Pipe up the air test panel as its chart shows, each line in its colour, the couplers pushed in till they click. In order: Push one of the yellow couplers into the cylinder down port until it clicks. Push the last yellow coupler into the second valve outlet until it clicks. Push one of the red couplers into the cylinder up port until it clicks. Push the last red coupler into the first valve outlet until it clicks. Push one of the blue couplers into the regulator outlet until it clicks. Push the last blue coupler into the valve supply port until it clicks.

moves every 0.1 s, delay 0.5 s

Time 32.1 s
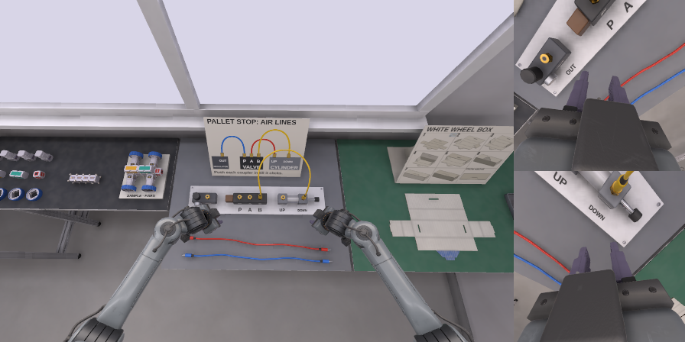C569 R565731289495598520561487578037e602641205 L462729288512598516552508415037e417646207 E500569

R506504487491492487500 L488503493494510515500
R506505486492491487500 L487505492494510515500
R506505484492491487500 L484506491495510515500
R507506481492491487500 L482507490495511514500
R506506481493491487500 L480509489496511514500
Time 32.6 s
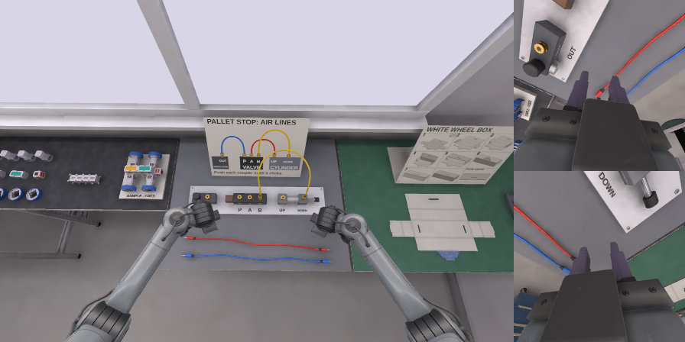C569 R568733282517598504545488589037e599643212 L456729285486599502534507406037e419646215 E500569

R508506479493491487500 L478510488497510515500
R508507478494491487500 L475511488497510515500
R508507477494492487500 L474512487497510514500
R507506479494492487500 L474512487498510513500
R505505484495494490500 L480509490499508510500
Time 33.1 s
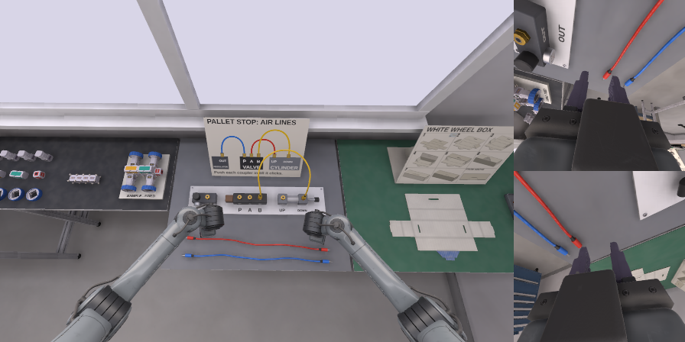C569 R571736273541591495526493596037e597643217 L447733279460592499512504401037e417644223 E500569

R504504489497496494500 L486505494499505507500
R503501495499498497500 L493503497
R501500498 L498501498500501501500
hold
hold
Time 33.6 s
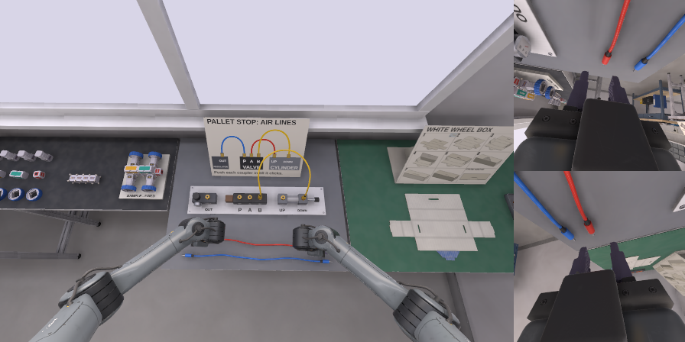C569 R575739262562578494510499599037e595643221 L434739273438579505493501400037e413641230 E500569

R500507500500499500487 L501507500500500500487
R500515500 L501515500
R500521500 L501521500
R499524500500499500500 L500523499
R499519500 L500518500
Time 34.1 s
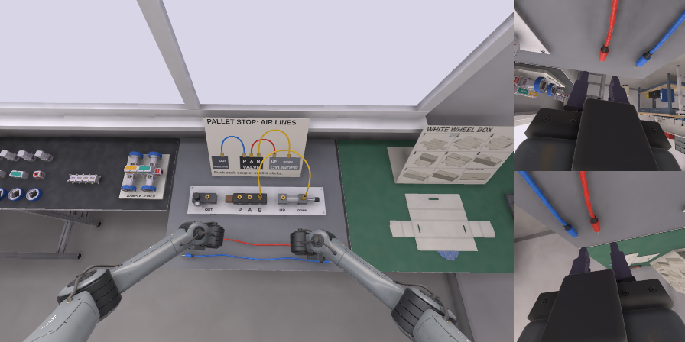C569 R576739260564577494509500600037e595643221 L432739272436576506491500400037e413640231 E500569

R500511500 L500511500
L500505500
hold
R500500500
hold
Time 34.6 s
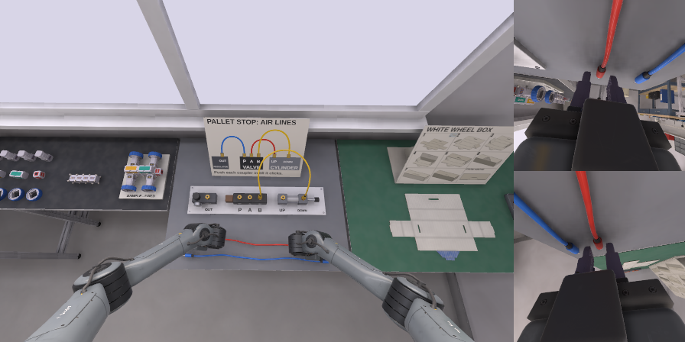C569 R576750260565576496507500600024e590643228 L432750272436576506491500400024e420641235 E500569

R500500500500500500476 L500500500500500500476
hold
hold
hold
hold
hold
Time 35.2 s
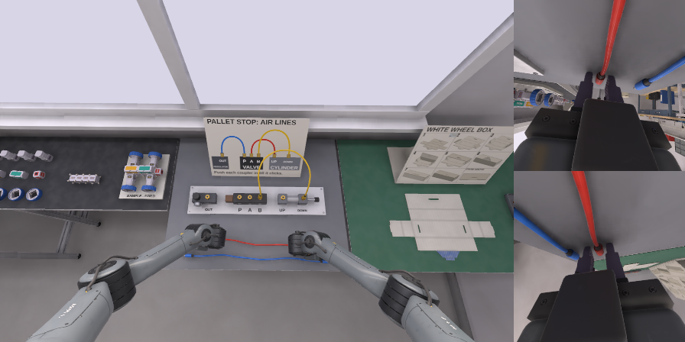C569 R576751260564576496507500600024e589644228 L432751272436576506491500400024e420641236 E500569

R500499500500500501500 L500499500
R499496499500502502500 L502495499499498498500
R497490499500504504500 L505490499499496496500
R493481499501506507500 L508482498500493493500
R491475500502508510500 L512475497501491490500
